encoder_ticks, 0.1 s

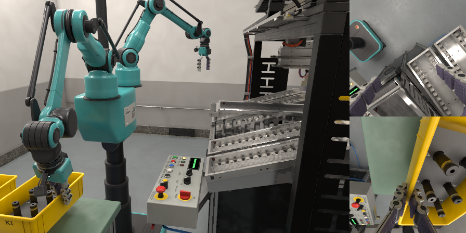R joints 78 68 144 -2 113 -166, 135 -693 957, -11 37 -92, -99 2 13, 6. L joints 43 33 117 0 90 -68, 457 574 1223, 0 0 -100, 42 91 0, 116. Torso joints 380. Camera 573 -1308 1404, -16 95 -27, 99 17 1
2933,2825,3681,2028,3331,161,6,2541,2419,3375,2052,3072,1273,116,380

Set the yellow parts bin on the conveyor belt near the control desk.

2925,2755,3650,2023,3334,170,0,2541,2419,3375,2052,3073,1273,116,380
